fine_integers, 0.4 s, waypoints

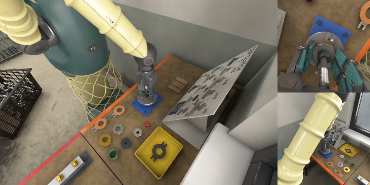R 600 23 74, 0 0 -100, -99 -17 0, 50. Base. Camera 874 -261 588, -47 40 -79, 71 70 -7
60036,2320,7409,-24004,20263,6,5000,0,0,0

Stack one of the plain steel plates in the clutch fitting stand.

60036,2320,7209,-23994,20221,13,4413,71,2,1
